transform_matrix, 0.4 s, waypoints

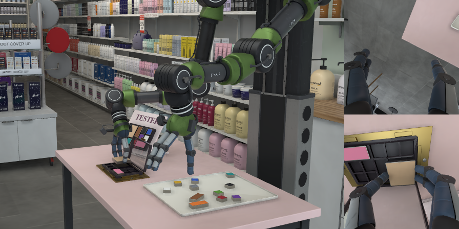R 431 -378 905, 0 0 -100, -30 -95 0, 54, tips 0 -36 145, 12 35 146, -12 35 146. L 736 220 1065, 30 0 -95, -95 0 -30, 126, tips 0 75 145, 12 -74 147, -12 -74 147. Base. Camera 1583 1071 1439, -69 -70 -19, -71 70 1
right matrix: 0.954 -0.301 -0.004 0.431 -0.301 -0.954 -0.001 -0.378 -0.004 0.002 -1.000 0.905; gripper: 0.054; thumb: 0.000 -0.036 0.145; index: 0.012 0.035 0.146; middle: -0.012 0.035 0.146
left matrix: 0.000 -0.954 0.299 0.736 -1.000 0.001 0.002 0.220 -0.002 -0.299 -0.954 1.065; gripper: 0.126; thumb: 0.000 0.075 0.145; index: 0.012 -0.074 0.147; middle: -0.012 -0.074 0.147
base: 0.000 0.000 0.000

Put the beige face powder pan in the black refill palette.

right matrix: 0.954 -0.300 -0.005 0.432 -0.300 -0.954 -0.001 -0.377 -0.004 0.002 -1.000 0.905; gripper: 0.039; thumb: 0.000 -0.025 0.143; index: 0.012 0.026 0.145; middle: -0.012 0.026 0.145
left matrix: 0.000 -0.954 0.299 0.736 -1.000 0.001 0.002 0.219 -0.002 -0.299 -0.954 1.065
